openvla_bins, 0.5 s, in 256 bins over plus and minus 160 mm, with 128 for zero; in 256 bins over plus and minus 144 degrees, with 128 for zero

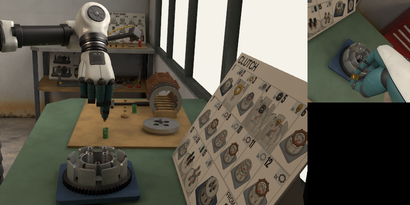R -113 22 819, -3 96 28, 24 28 -93, 4, tips 15 32 124, 16 57 125, 7 45 63, -10 43 56, -22 42 51. Base. Camera 1175, 4 -96 -28

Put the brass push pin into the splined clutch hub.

128 154 57 128 132 129 0 128 128 128 128 128 128 128 128 128 128 128 128 128 128 128 128 128 128
